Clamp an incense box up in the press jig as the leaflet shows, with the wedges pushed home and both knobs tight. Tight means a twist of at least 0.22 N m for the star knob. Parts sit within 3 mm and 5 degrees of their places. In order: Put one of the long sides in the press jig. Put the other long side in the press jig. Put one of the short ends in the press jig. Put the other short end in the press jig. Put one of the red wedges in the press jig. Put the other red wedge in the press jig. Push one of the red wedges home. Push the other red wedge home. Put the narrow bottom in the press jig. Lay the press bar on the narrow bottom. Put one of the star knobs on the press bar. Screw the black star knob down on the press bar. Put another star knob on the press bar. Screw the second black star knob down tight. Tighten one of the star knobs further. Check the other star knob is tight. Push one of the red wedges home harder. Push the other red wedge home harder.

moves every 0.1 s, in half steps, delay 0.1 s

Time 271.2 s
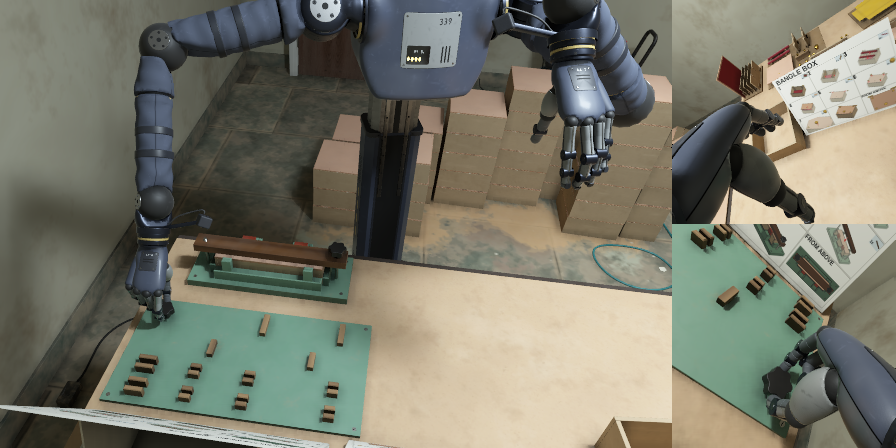C540 R418720439500600500495500400018t515524624i515570625m506544564r490541557l478541552e417614518 L585611423500600500486500599096t515512623i521394624m504394625r487393622l472396602e635614477

R502478501m500501499r500501499l500501499
R503470506500498500500
R503462511
R504458514500496500500
R506456515501494498500
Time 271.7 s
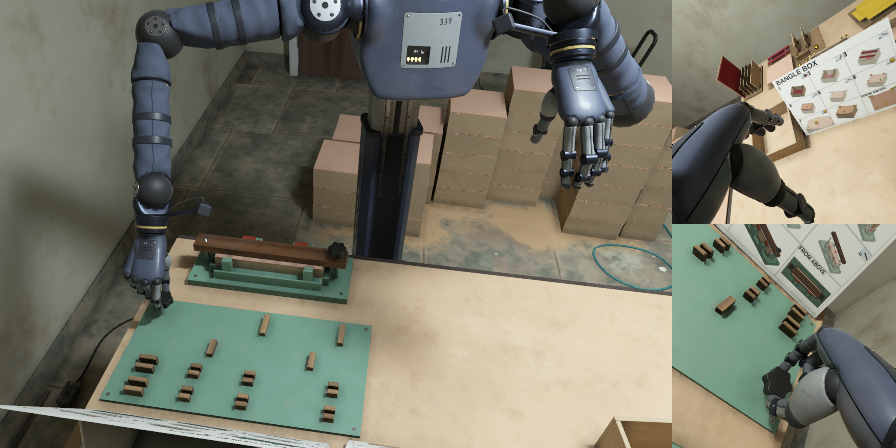C540 R418712440500600500496500400018t515524624i515570625m506544563r490542556l478542551e416608520 L585611423500600500486500599096t515512623i521394624m504394625r487393622l472396602e635614477

R508452518501492498500
R510448524500490500500
R515450536500490500500e495458538
R521456546500490500500
R526470553501488498500
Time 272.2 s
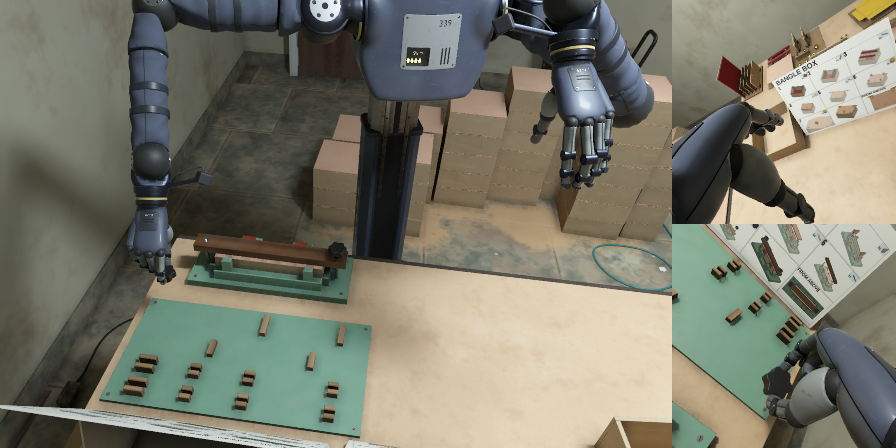C540 R421699447500600500505500400018t515524624i515570625m506544563r490542556l478542551e414597528 L585611423500600500486500599096t515512623i521394624m504394625r487393622l472396602e635615477

R525480555501488498500
R525488557500488500500e500472534
R526490560500488500500
R525494557499490497500
R524502559501490498500
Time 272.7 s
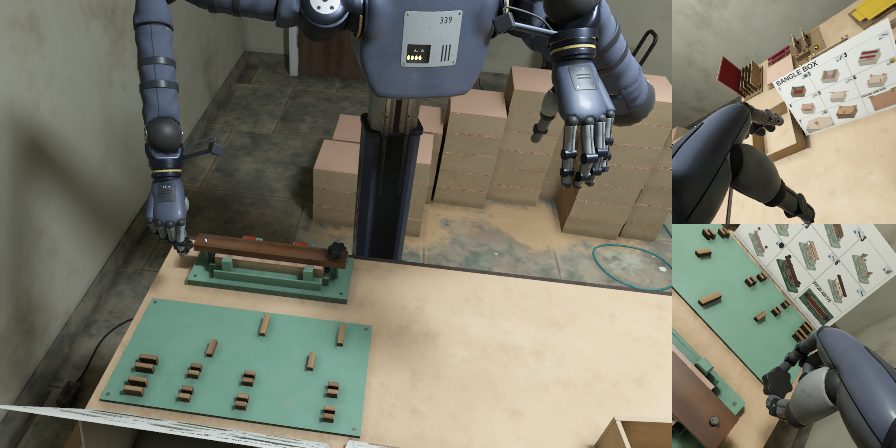C540 R427694463500600500516500401018t515524624i515570625m506544563r490542556l478542551e414587538 L585611423500600500486500599096t515512623i521394624m504394625r487393622l472396602e635614477

R522504551500492500500t502510498m500501500r499501500
R519508545500494500500
R516512536501496498500
R514514528
R510510519500498500500
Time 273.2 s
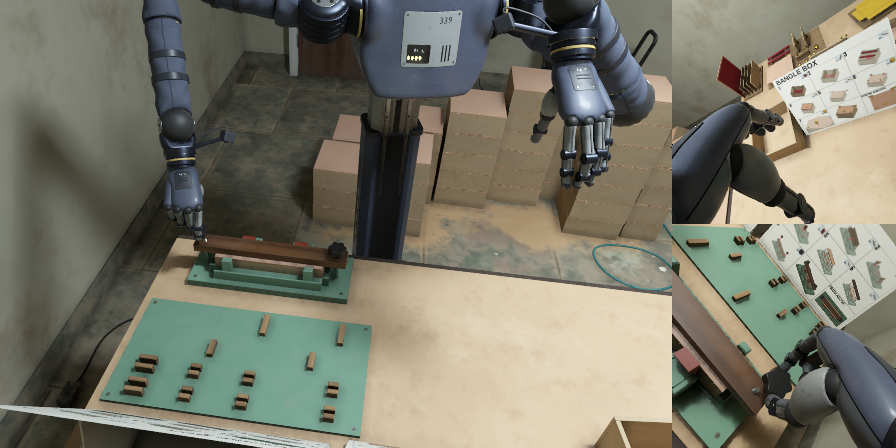C540 R432696475501600500521500402019t516524624i515570625m506545563r490543556l478542551e415587548 L585611423500600500486500599096t515512623i521394624m504394625r487393622l472396602e635614477

R506506510
R504504505
hold
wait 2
R500500500
R500502500
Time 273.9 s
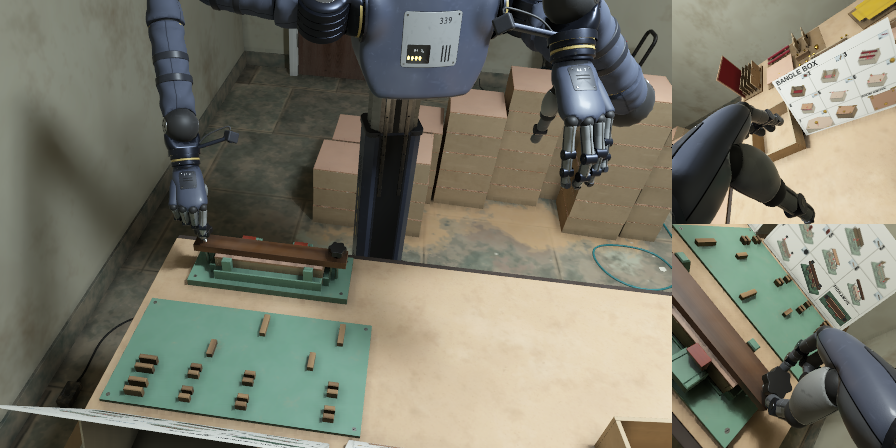C540 R434697477501600500522500402019t516524624i515570625m506545563r490543556l478542551e415590551 L585611423500600500486500599096t515512623i521394624m504394625r487393622l472396602e635614477

R501504498
hold
R500502500
R499504502
hold
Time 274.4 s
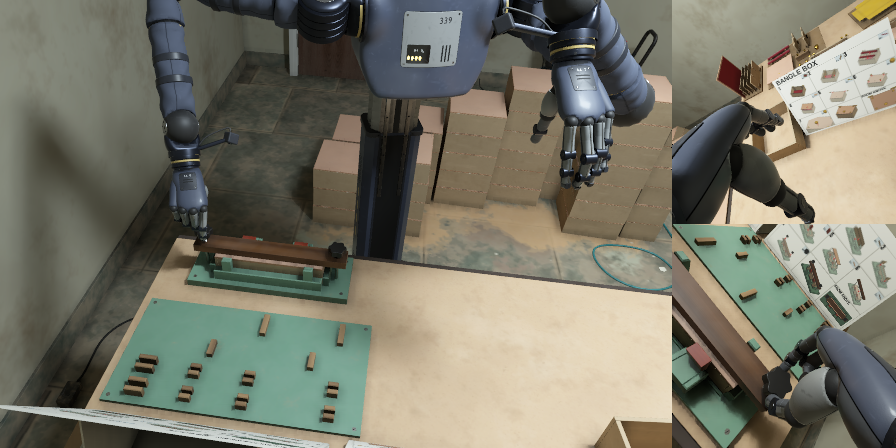C540 R434698477501600500522500402019t516524624i515570625m506545563r490543556l478542551e415591551 L585611423500600500486500599096t515512623i521394624m504394625r487393622l472396602e635614477

R500502500
R500502500
R500502500t500509498
R500502500
R500502500
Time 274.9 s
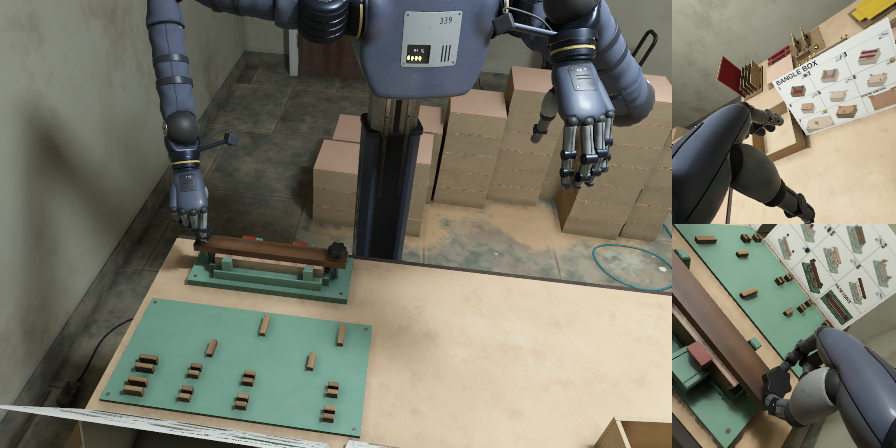C540 R434699477501600500522500402019t516524624i515570625m506545563r490543556l478542551e415591551 L585611423500600500486500599096t515512623i521394624m504394625r487393622l472396602e635614477

R500502500
R500498500
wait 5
Rt500504499i500496499m500500501r500500501l500500501
Rt500496500i500504500m500500502r500499502
Rt498495500i502505500m500500503r500499503l500499502
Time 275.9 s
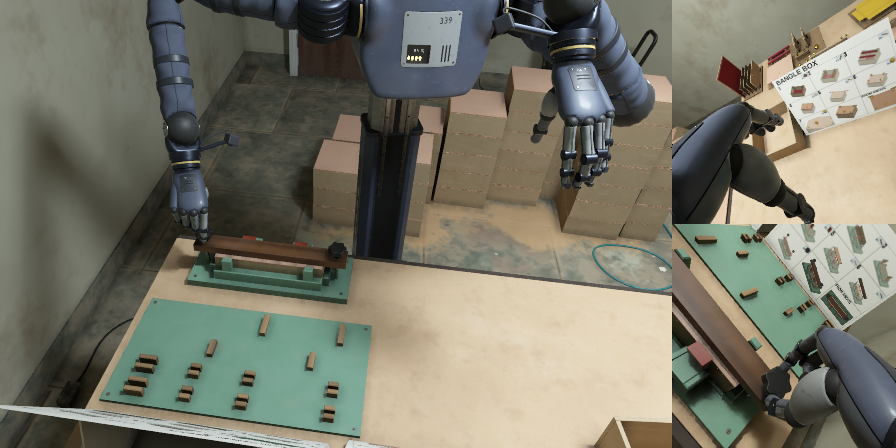C540 R434699477501600500522500402020t516523624i515570625m506545563r490543557l478542551e415592551 L585611423500600500486500599096t515512623i521394624m504394625r487393622l472396602e635614477

Rt492497500i508503500l501499502
R500500500t486502500i514498500m500500503r500500502l501499502
Rt483507500i516494500
Rt488508500i512492500r500500502l500500501
Rt496509500i504491500m500500501l500500501
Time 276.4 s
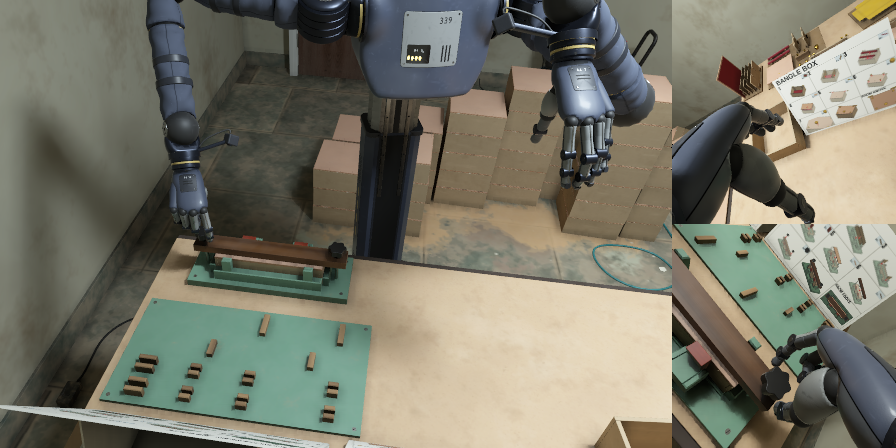C540 R434699477501600500522500402020t501523624i531570625m506545567r490542560l478541554e415592551 L585611423500600500486500599096t515512623i521394624m504394625r487393622l472396602e635614477

Rt504511500i497489499
Rt507512499i493489497m500500501
Rt508507500i493491498
Rt509506500r500500501l500500501
Rt510505499i493493497m500500501
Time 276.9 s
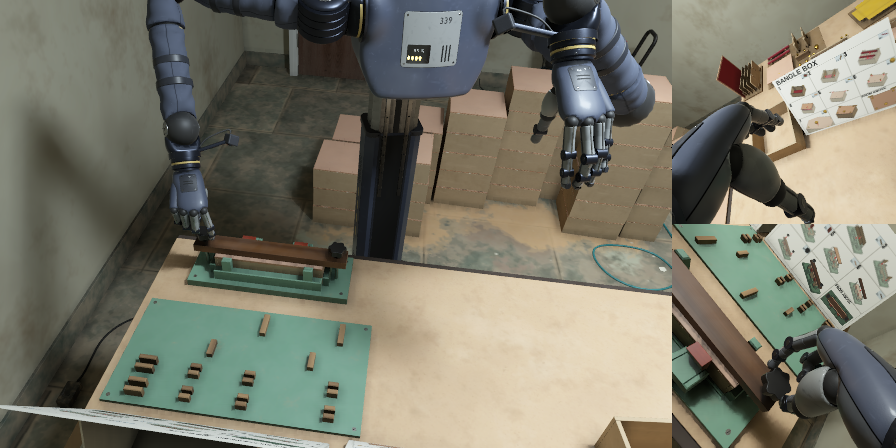C540 R434699476501600500522500402010t500530624i532565626m506545568r490542561l478541555e415592551 L585611423500600500486500599096t515512623i521394624m504394625r487393622l472396602e635614477

Rt511505499i492493497
Rt512505498i491493497
Rt513506498i491492497
Rt512508498i491491498
Rt511509498i492490498
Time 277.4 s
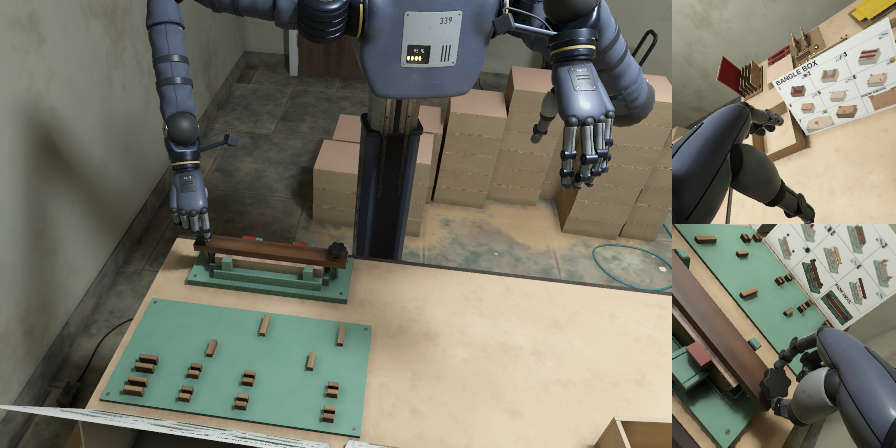C540 R434699476501600500522500402018t510524624i522569626m506545569r490542562l478541556e415592551 L585611423500600500486500599096t515512623i521394624m504394625r487393622l472396602e635614477

Rt509510498i495490498
Rt505499500i497501500
Rt503496500i499504500
Rt501496499
Rt495497499i504503499
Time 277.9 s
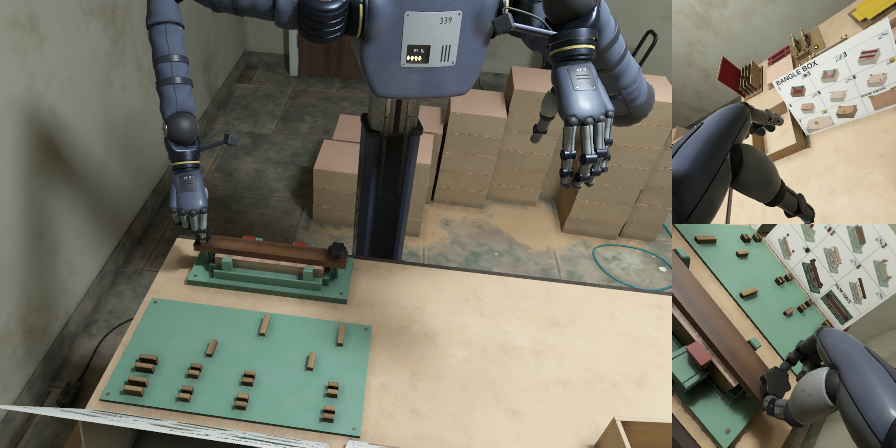C540 R434699477501600500522500402023t518521625i514572626m506545569r490542562l478541556e415592551 L585611423500600500486500599096t515512623i521394624m504394625r487393622l472396602e635614477

R500500500t487500500i512500500
Rt481505500i517495500
Rt483508500i517493500
Rt491509500i508491499
Rt501511500i500490499
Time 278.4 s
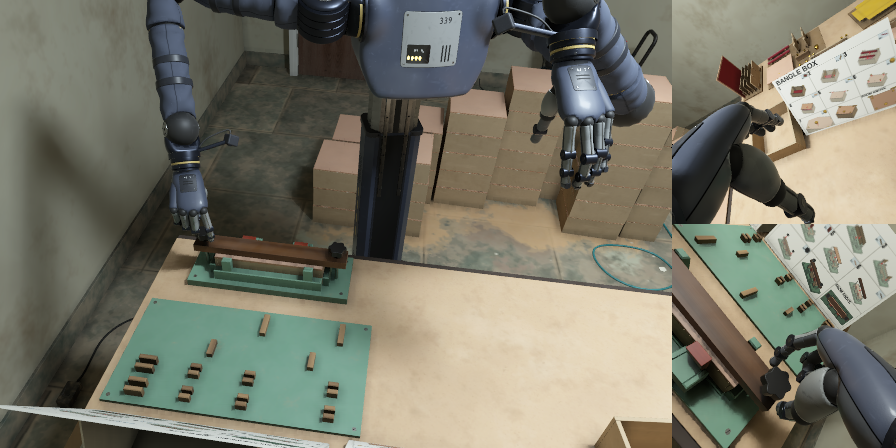C540 R434699477501600500522500402018t498524624i533569626m506545569r490542562l478541556e415592551 L585611423500600500486500599096t515512623i521394624m504394625r487393622l472396602e635614477

Rt507512499i494488498
Rt509508500i493490498
Rt509506500
R499500502t509505500i493492498
Rt510505499i492493497
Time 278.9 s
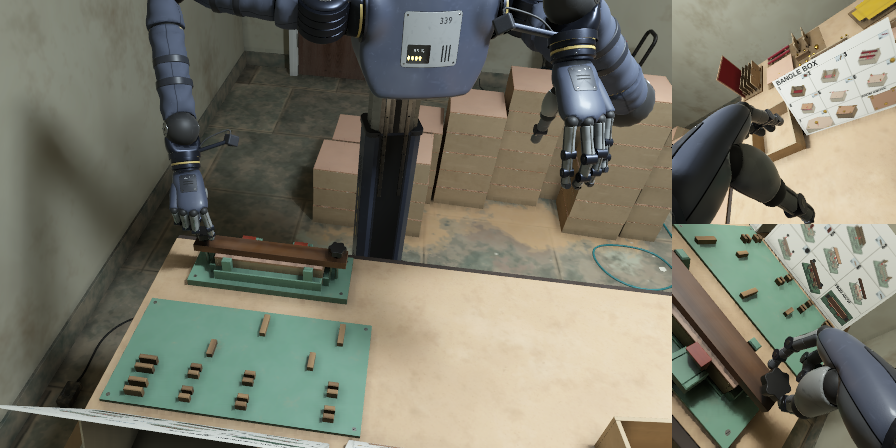C540 R434699476501600500522500402011t501529625i532565626m506545569r490542562l478541556e415592551 L585611423500600500486500599096t515512623i521394624m504394625r487393622l472396602e635614477

Rt511505498i491493497
Rt513506498i491492497
Rt512507498i491491497
Rt512508498i492490498
Rt510509498i494490498
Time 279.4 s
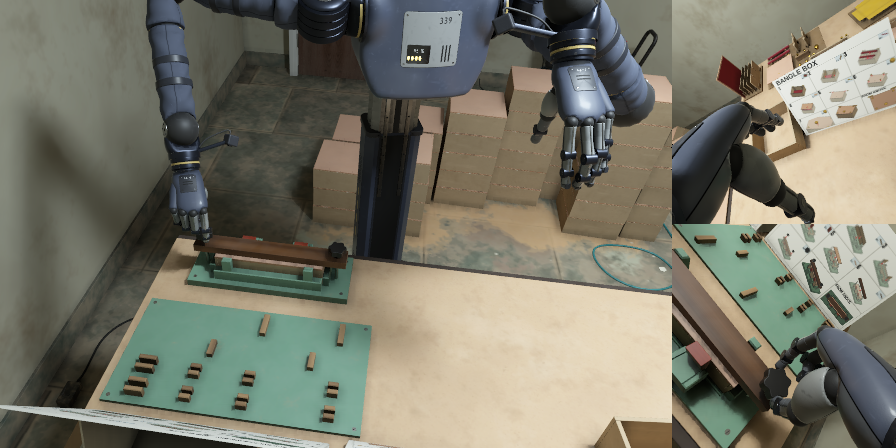C540 R434699476501600500522500402018t511525624i520570626m506545569r490542562l478541556e415592551 L585611423500600500486500599096t515512623i521394624m504394625r487393622l472396602e635614477

Rt506499500i496500500
Rt503497500i498502500
Rt502495500i499504500
Rt498496499i502503499
Rt490498499i509501499
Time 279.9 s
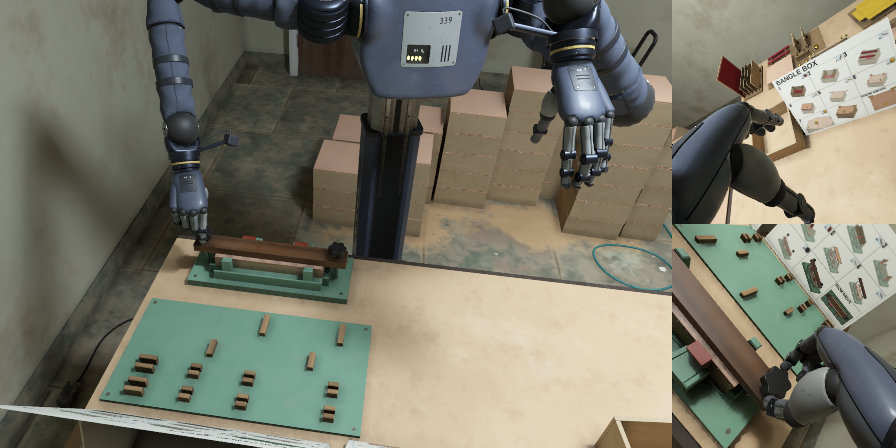C540 R434699477501600500522500402024t518521625i514573626m506545569r490542562l478541556e415592551 L585611423500600500486500599096t515512623i521394624m504394625r487393622l472396602e635614477

R500500500t483503500i516497500
Rt481507500i517493500
Rt488509500i511492500
Rt498510500i503490499
Rt505511499i496489498
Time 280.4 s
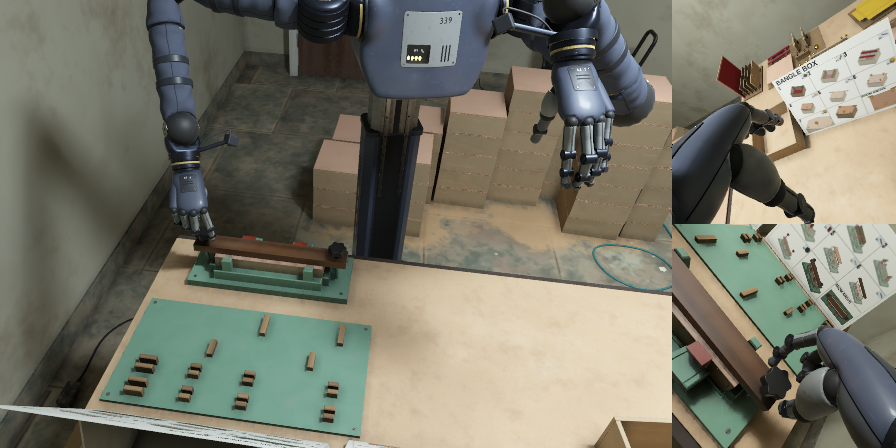C540 R434699477501600500522500402015t497526624i534568625m506545569r490542562l478541556e415592551 L585611423500600500486500599096t515512623i521394624m504394625r487393622l472396602e635614477

Rt507511499i493488498
Rt508507500i493490498
Rt509506500i493491498
Rt511505499i493491497
Rt512506499i492492497
Rt513506498i491492497
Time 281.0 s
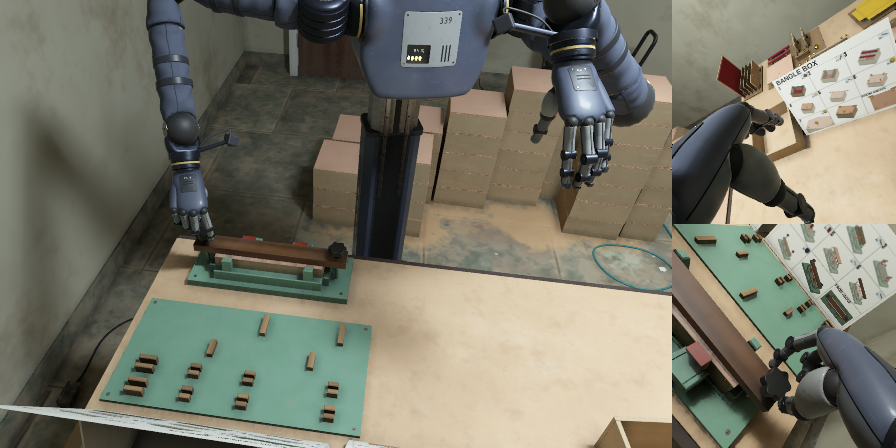C540 R434699476501600500522500402013t501528624i530567626m506545569r490542562l478541556e415592551 L585611423500600500486500599096t515512623i521394624m504394625r487393622l472396602e635614477

Rt513507498i490491497
Rt514508498i491490497
Rt512510498i493489498
Rt510511498
Rt505499500i498500500
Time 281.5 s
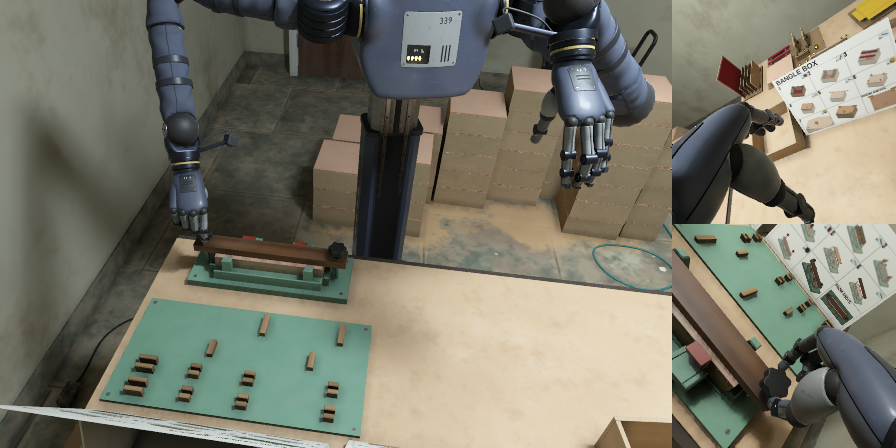C540 R434699476501600500522500402020t514523624i517571626m506545569r490542562l478541556e415592551 L585611423500600500486500599096t515512623i521394624m504394625r487393622l472396602e635614477

Rt503496500i499503500
Rt500496499
Rt494498499i506502499
Rt485501500i513498500
Rt481506500i518494499
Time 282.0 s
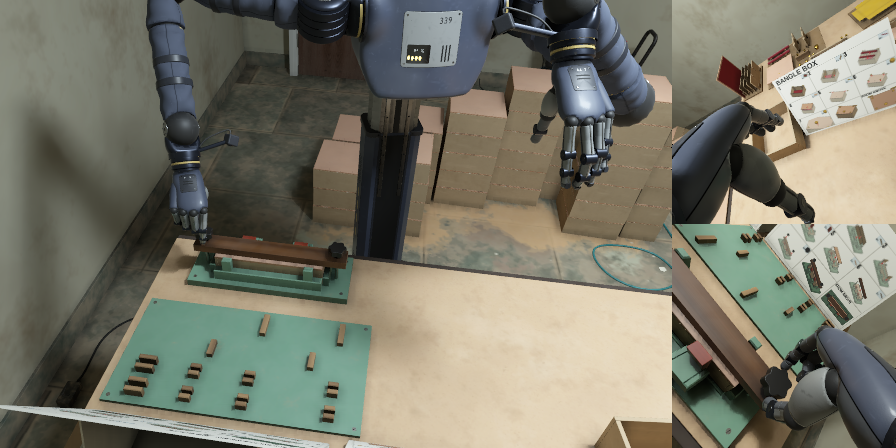C540 R434699477501600500522500402025t517519624i515574626m506545569r490542562l478541556e415592551 L585611423500600500486500599096t515512623i521394624m504394625r487393622l472396602e635614477

Rt485508500i515492500
Rt494509500i507491499
Rt502511500i498490499
Rt507512499i493488498
Rt508507500i493490498
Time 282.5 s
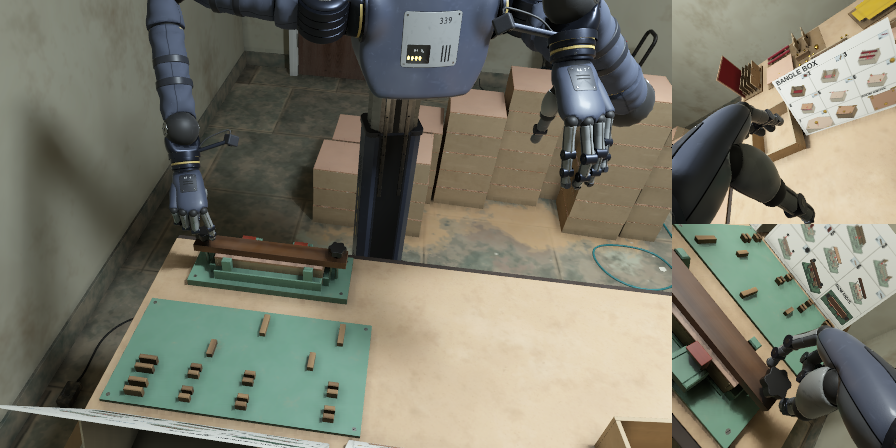C540 R434699476501600500522500402011t499529624i534565625m506545569r490542562l478541556e415592551 L585611423500600500486500599096t515512623i521394624m504394625r487393622l472396602e635614477

Rt508505500i494491498
Rt509504500i493492498
Rt510504499i492493497
Rt512504499i491493497
Rt513505498i491492497
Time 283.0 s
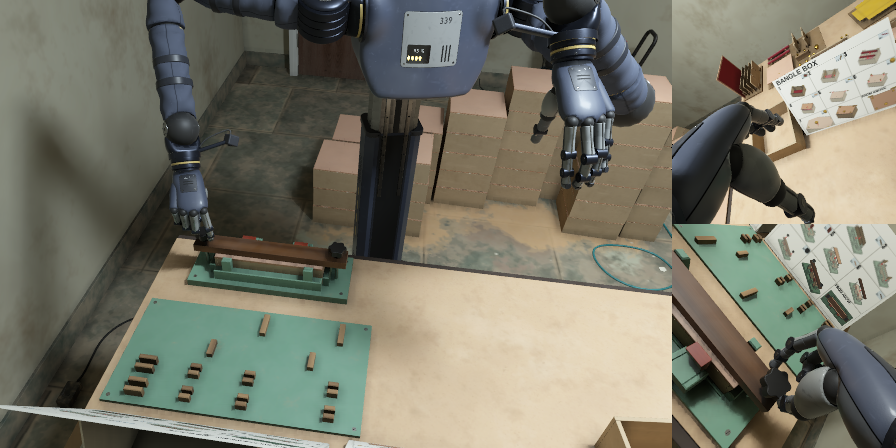C540 R434699476501600500522500402012t502529624i529567626m506545569r490542562l478541556e415592551 L585611423500600500486500599096t515512623i521394624m504394625r487393622l472396602e635614477

Rt513506498i491491497
Rt512507498i492490498
Rt510509498
Rt505498500i497500500
Rt504495500i499502500
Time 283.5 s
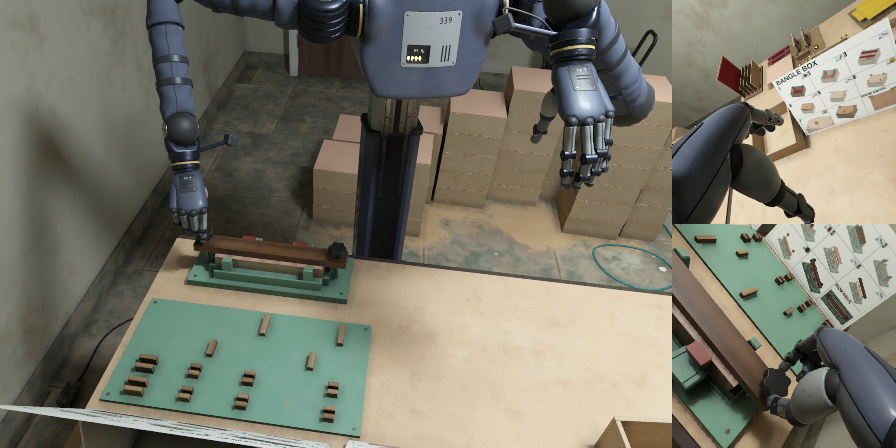C540 R433699477501600500522500402018t515525624i515570626m506545569r490542562l478541556e415592551 L585611423500600500486500599096t515512623i521394624m504394625r487393622l472396602e635614477

Rt502494500i499504500
Rt497496500i503502500
Rt489499500i511500500
Rt482504500i517496500
Rt482507500i517493499
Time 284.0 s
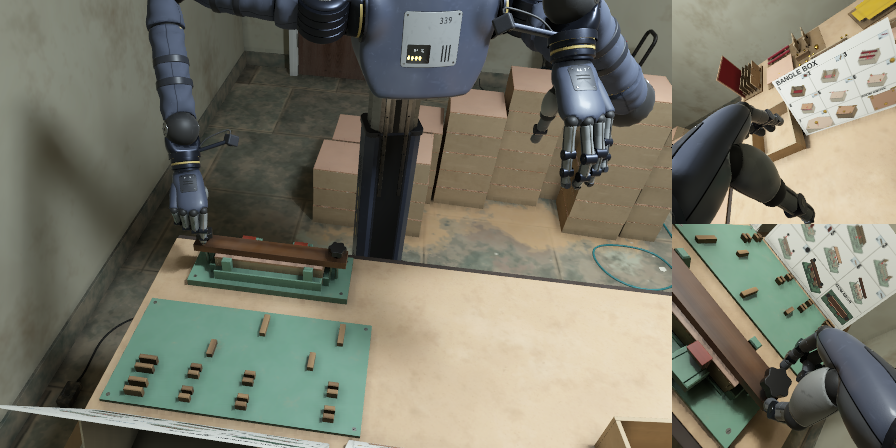C540 R434699477501600500522500402025t514519624i518574626m506545569r490542562l478541556e415592551 L585611423500600500486500599096t515512623i521394624m504394625r487393622l472396602e635614477

Rt490509500i510492499
R500500500t499510500i501490499
Rt506512499i495489498
Rt507511499i493489498
Rt508507500i494491498
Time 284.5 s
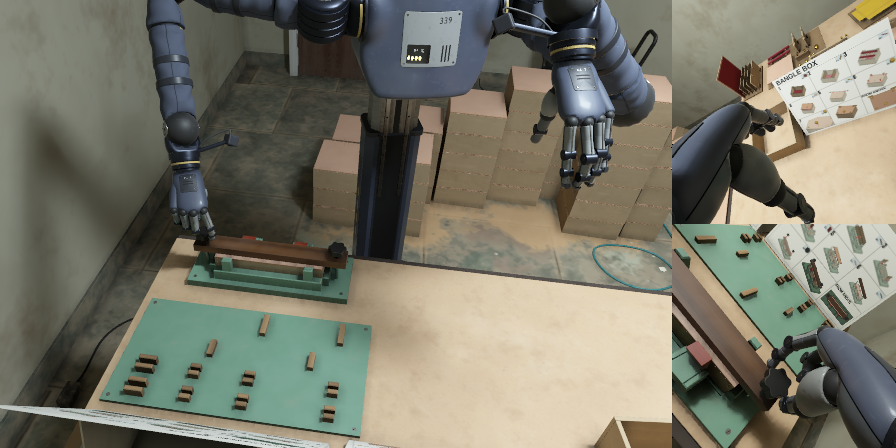C540 R434699477501600500522500402010t499529624i533564625m506545569r490542562l478541556e415592551 L585611423500600500486500599096t515512623i521394624m504394625r487393622l472396602e635614477

Rt509506500i494492498
Rt511505499i493493497
Rt512505498i491493497
Rt513506498i490493497
Rt514507498i491492498
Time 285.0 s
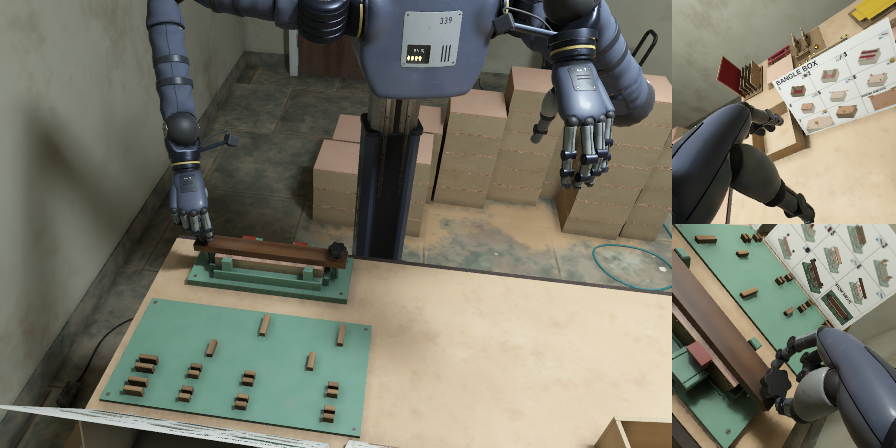C540 R434699477501600500522500402016t504525624i526568625m506545569r490542562l478541556e415592551 L585611423500600500486500599096t515512623i521394624m504394625r487393622l472396602e635614477

Rt513509498i492491498
Rt511511498i494490498
Rt509512498
Rt504499500i498501500
Rt503497500i499504500
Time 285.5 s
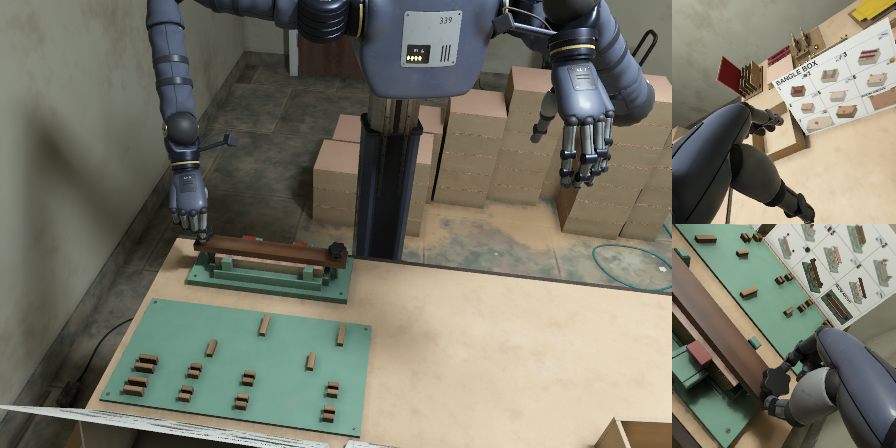C540 R433699477501600500522500402020t517522625i515570626m506545569r490542562l478541556e415592551 L585611423500600500486500599096t515512623i521394624m504394625r487393622l472396602e635614477

Rt500497499i501504499
Rt492499499i507502499
Rt484502500i515498500
Rt481506500i518494500
Rt486508500i513492500
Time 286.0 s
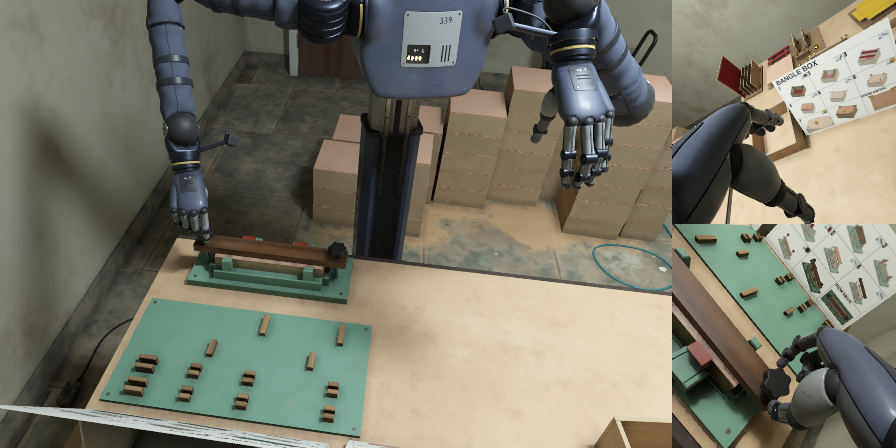C540 R434699477501600500522500402024t507520624i525573625m506545569r490542562l478541556e415592551 L585611423500600500486500599096t515512623i521394624m504394625r487393622l472396602e635614477

Rt495510499i504491499
Rt504511500i497490499
Rt508512499i494489498
Rt508506500i494491498
Rt508505500i494492498
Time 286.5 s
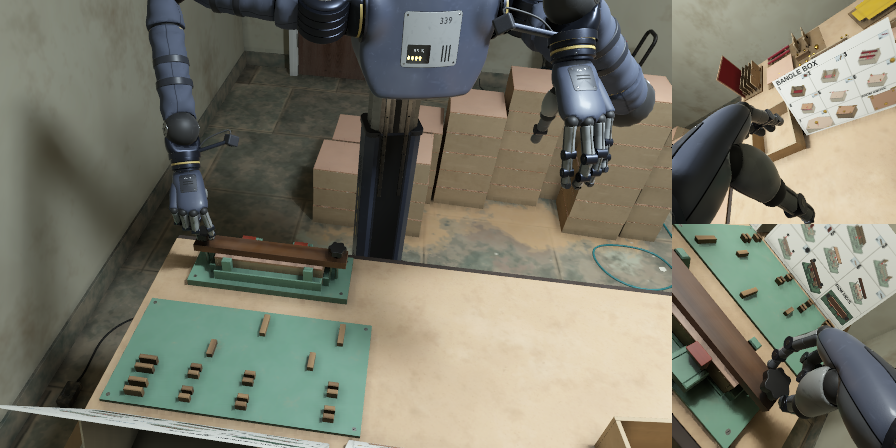C540 R434699477501600500522500402009t500530624i532564625m506545569r490542562l478541556e415592551 L585611423500600500486500599096t515512623i521394624m504394625r487393622l472396602e635614477

Rt509505499i493493498
Rt511505499i492494498
Rt512505498i491494497
Rt513506498i491493497
Rt513508498i492492498
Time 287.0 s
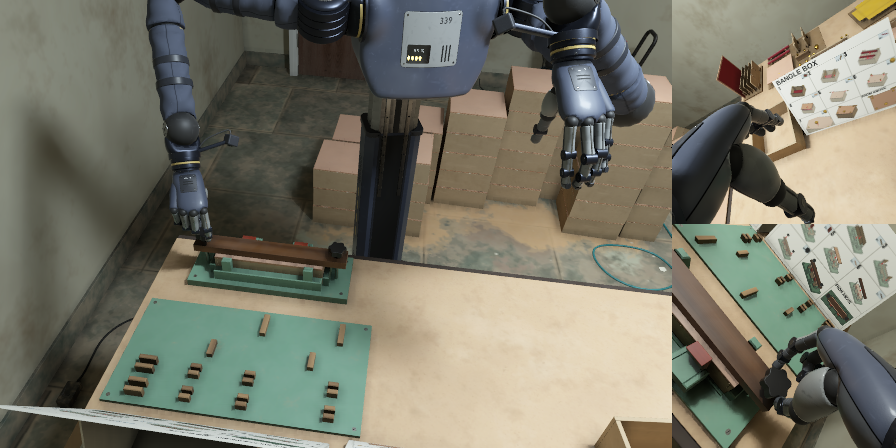C540 R434699477501600500522500402016t506525624i524568626m506545569r490542562l478541556e415592551 L585611423500600500486500599096t515512623i521394624m504394625r487393622l472396602e635614477

Rt512509498i493491498
hold
Rt505500500i497501500
Rt503497500i498504500
Rt501496500i499504500
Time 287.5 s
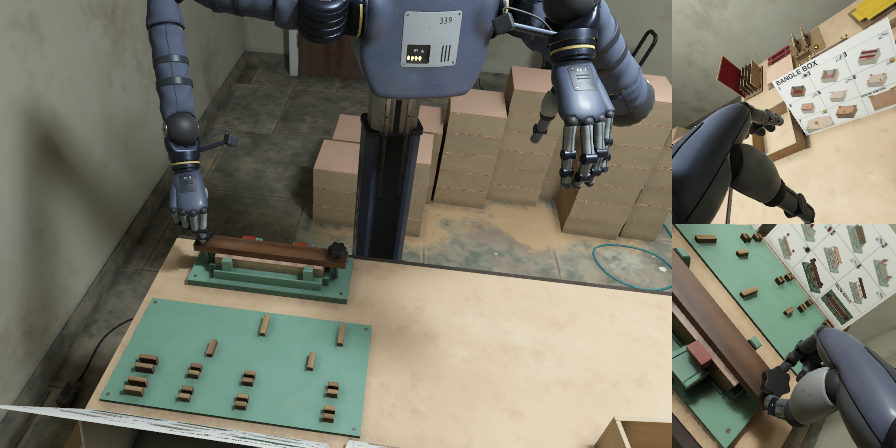C540 R433699477501600500522500402021t517522625i515570626m506545569r490542562l478541556e415592551 L585611423500600500486500599096t515512623i521394624m504394625r487393622l472396602e635614477

Rt495497500i504503500
Rt487500500i512500500
R500500500t482505500i518495500
Rt483508499i516493499
Rt491509499i508491499
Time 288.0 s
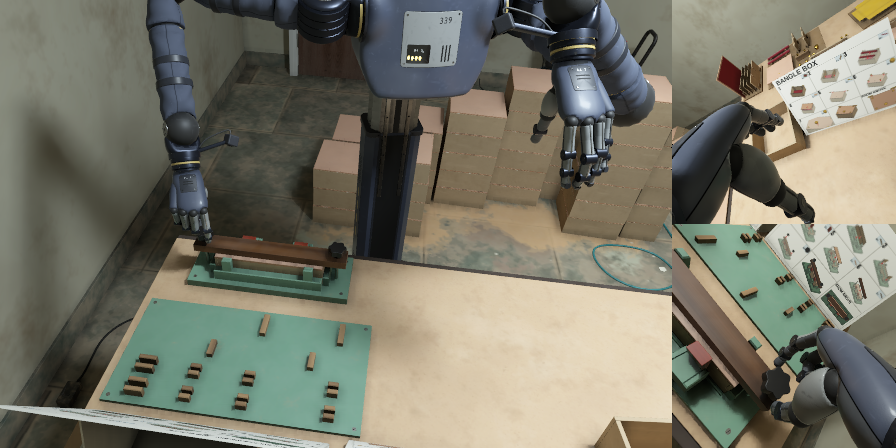C540 R434699477501600500522500402022t503521625i529571626m506545569r490542562l478541556e415592551 L585611423500600500486500599096t515512623i521394624m504394625r487393622l472396602e635614477

Rt500510500i499490499
Rt507511499i494489498
Rt509508500
Rt508505500i494492498
Rt509505500i494493498
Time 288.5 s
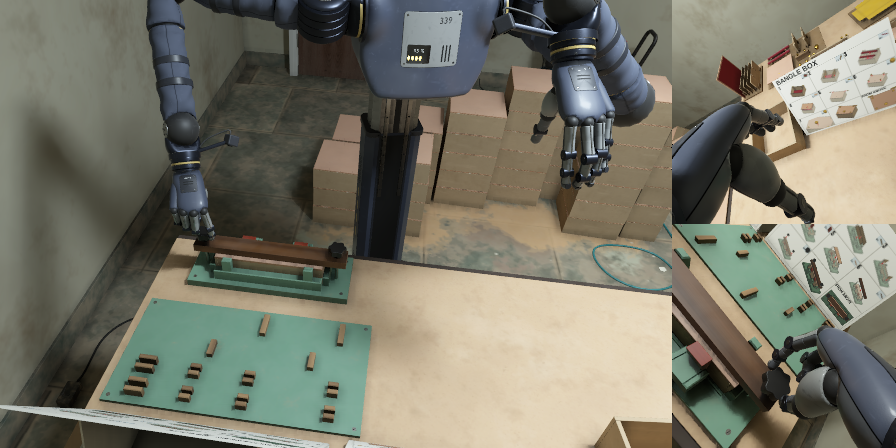C540 R434699476501600500522500402009t500530624i532564625m506545569r490542562l478541556e415592551 L585611423500600500486500599096t515512623i521394624m504394625r487393622l472396602e635614477

Rt510505499i493493498
Rt512505498i492493497
Rt513505498i491493497
Rt513507498i491492497
Rt512508498i492491498
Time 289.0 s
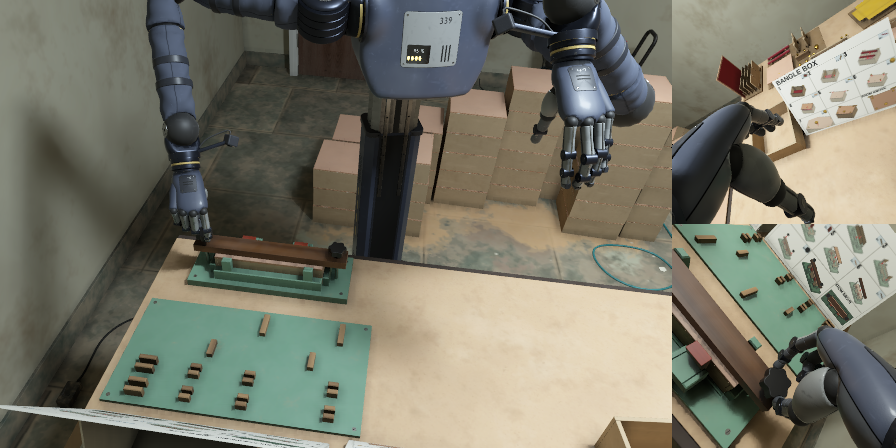C540 R434700476501600500522500402017t508525624i523568625m506545569r490542562l478541556e415592551 L585611423500600500486500599096t515512623i521394624m504394625r487393622l472396602e635614477

Rt510510498i494491498
Rt506500500i496500500
Rt504497500i498503500
Rt503495500i499505500
Rt498496500i501504500
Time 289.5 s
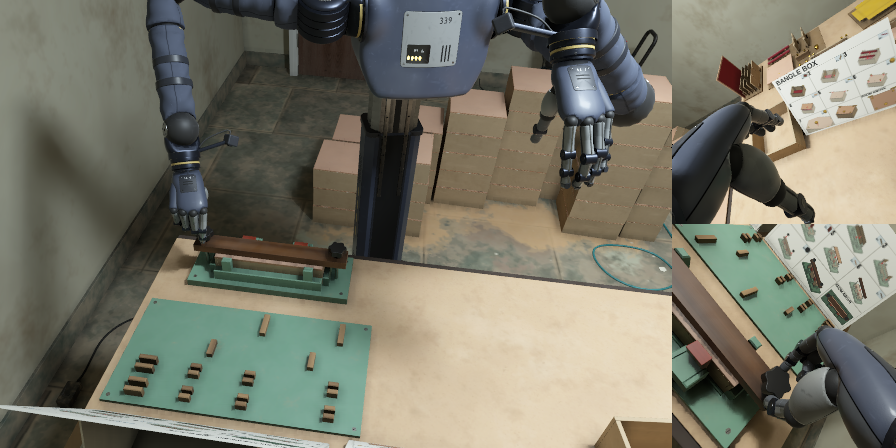C540 R434699477501600500522500402022t518521625i515571625m506545569r490542562l478541556e415592551 L585611423500600500486500599096t515512623i521394624m504394625r487393622l472396602e635614477

R500500500t490499500i509501500
Rt483504500i516496500
Rt481508500i518493500
Rt488509499i511492499
Rt497510499i502491499
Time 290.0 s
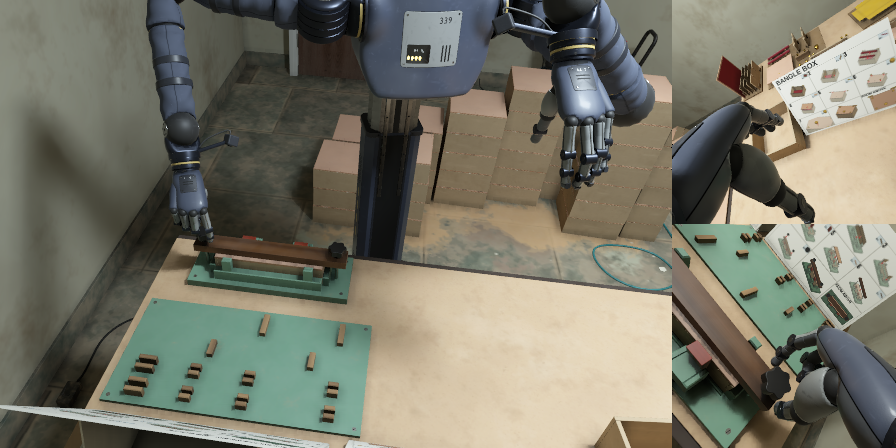C540 R434700477501600500522500402019t500523625i532570626m506545569r490542562l478541556e415592551 L585611423500600500486500599096t515512623i521394624m504394625r487393622l472396602e635614477

Rt505511499i495489498
Rt508511499i494488498
Rt508506500i494491498
Rt509505500i494492498
Rt510504500i492493498
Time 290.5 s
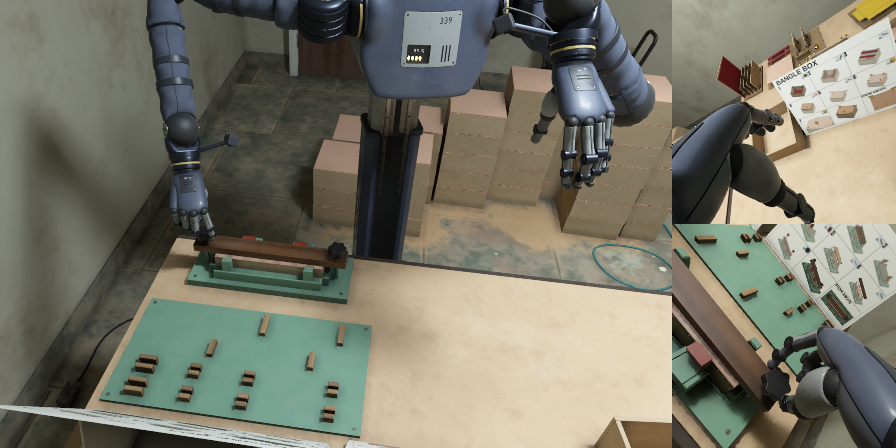C540 R434699476501600500522500402010t500530624i532565626m506545569r490542562l478541556e415592551 L585611423500600500486500599096t515512623i521394624m504394625r487393622l472396602e635614477

Rt511505499i492493497
Rt512505498i491493497
Rt513507498i491492497
Rt513508498i492491498
Rt511509498i493490498
